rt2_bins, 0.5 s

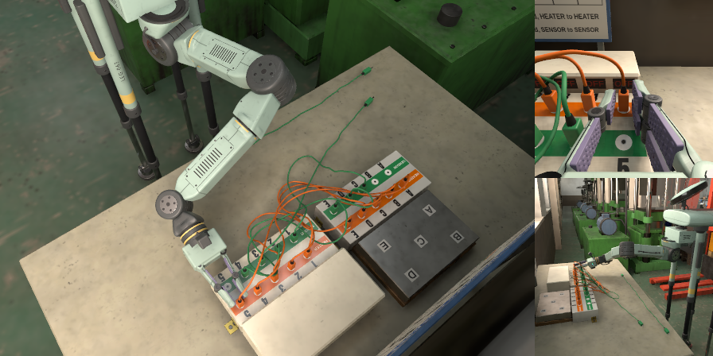R 872 -239 88, 98 0 -21, 0 -100 0, 21. Base. Camera 1114 -344 1009, -41 32 -86, 60 80 1

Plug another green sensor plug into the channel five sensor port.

0 100 129 139 128 128 128 211 128 128 128
